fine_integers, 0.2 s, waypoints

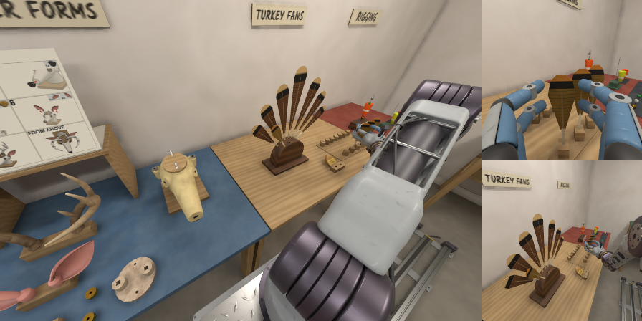R 591 -796 162, 76 -65 0, -65 -76 0, 52, tips 19 -34 147, 18 33 146, -18 35 146, -18 -34 146. Base. Camera 276 147 590, 65 -38 -65, -51 -86 0
59104,-79569,16164,18101,-6721,18131,5162,1888,-3413,14651,1842,3349,14629,-1842,3456,14615,-1842,-3441,14611,0,0,0

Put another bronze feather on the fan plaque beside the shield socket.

59253,-79669,16133,18099,-6723,18132,4110,1794,-2771,14654,1842,2764,14632,-1842,2891,14620,-1842,-2876,14616,0,-43,0
